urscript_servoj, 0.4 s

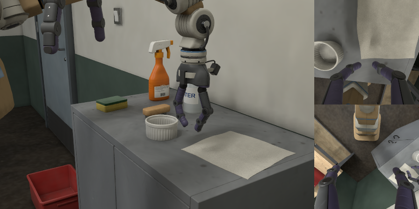R joints 158 -18 -137 77 -12 74 124, 346 12 307, 0 0 -100, 0 100 0, 126, tips 0 -74 146, 0 74 147. L joints 114 31 -129 79 -67 24 -79, 463 340 74, 0 0 -100, 81 -58 0, 26, tips 0 22 146, 0 -21 146. Torso joints 537. Camera 561 -423 349, -22 93 -28, 97 23 0
servoj([2.7507, -0.3177, -2.3901, 1.3441, -0.2161, 1.2850, 2.1651]) # right
rq_move(0) # right
set_thumb([0.000, -0.074, 0.146]) # right
set_index([0.000, 0.074, 0.147]) # right
servoj([1.9834, 0.5336, -2.2591, 1.3717, -1.1681, 0.4254, -1.3843]) # left
rq_move(203) # left
set_thumb([0.000, 0.022, 0.146]) # left
set_index([0.000, -0.021, 0.146]) # left
set_torso([0.537])

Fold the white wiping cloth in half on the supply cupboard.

servoj([2.7515, -0.3170, -2.3903, 1.3437, -0.2160, 1.2862, 2.1648]) # right
servoj([1.8717, 0.5797, -2.2083, 1.3957, -1.1358, 0.3110, -1.3972]) # left
rq_move(201) # left
